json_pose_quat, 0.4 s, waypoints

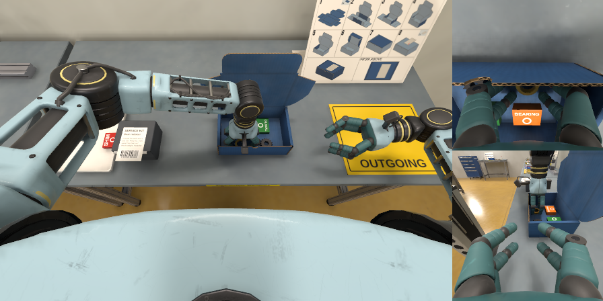R 357 -302 939, 0 94 -34, 100 0 0, 32, tips 19 -24 131, 19 24 131, -19 24 131, -19 -24 131. L 398 -51 843, 0 0 -100, 0 100 0, 37, tips 19 27 131, 19 -26 131, -19 -26 131, -19 26 131. Base. Head 0 66. Camera 113 -2 1418, 41 0 -91, 0 -100 0
{"right": {"position": [0.357, -0.302, 0.939], "rotation": [0.407, -0.580, -0.579, -0.404], "gripper": 0.032, "thumb": [0.019, -0.024, 0.131], "index": [0.019, 0.024, 0.131], "middle": [-0.019, 0.024, 0.131], "ring": [-0.019, -0.024, 0.131]}, "left": {"position": [0.398, -0.051, 0.843], "rotation": [0.001, -0.002, -1.000, 0.000], "gripper": 0.037, "thumb": [0.019, 0.027, 0.131], "index": [0.019, -0.026, 0.131], "middle": [-0.019, -0.026, 0.131], "ring": [-0.019, 0.026, 0.131]}, "base": [0.000, 0.000, 0.000], "head": [0.000, 1.151]}

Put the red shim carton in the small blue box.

{"right": {"position": [0.357, -0.302, 0.940], "gripper": 0.031, "ring": [-0.019, -0.023, 0.131]}, "left": {"position": [0.422, 0.002, 0.927], "rotation": [-0.001, 0.034, -0.999, 0.000], "gripper": 0.065, "thumb": [0.019, 0.041, 0.131], "index": [0.019, -0.040, 0.131], "middle": [-0.019, -0.040, 0.131], "ring": [-0.019, 0.040, 0.132]}}
